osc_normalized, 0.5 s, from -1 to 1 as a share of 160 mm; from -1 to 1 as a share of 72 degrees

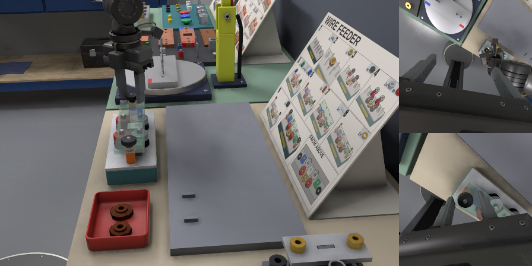R 406 -157 99, 1 1 -100, 55 -84 0, 45. L 457 -10 447, 0 0 -100, 0 -100 0, 110. Camera 196 -1110 504, 33 82 -47, 93 -38 -2

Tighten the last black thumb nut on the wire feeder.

[-0.001, 0.001, 0.002, -0.003, -0.003, 0.000, 0.33, 0.000, 0.000, 0.000, 0.000, 0.000, 0.000, -1.00]
